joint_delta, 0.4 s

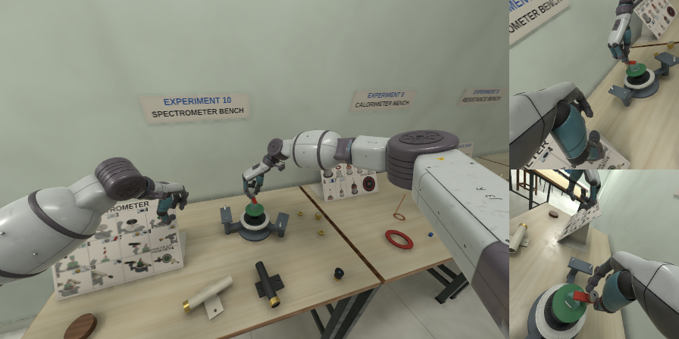R joints 106 33 -110 70 133 -52 -61, 804 -108 1056, -1 0 -100, 16 99 -1, 0, tips 6 48 153, 38 71 154, 9 56 87. L joints 62 53 -45 120 55 -80 34, 642 196 1117, 1 0 -100, -94 34 -1, 18, tips 24 -31 133, 25 -86 135, 9 -54 93. Torso joints 551. Base. Head -9 29. Camera 141 -14 1558, 87 -13 -48, -15 -99 0

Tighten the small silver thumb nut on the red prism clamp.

Rt510503499i495497499m500500500 L500500500500500500500501t500500500i500500500m500500500 B500500500 E500500
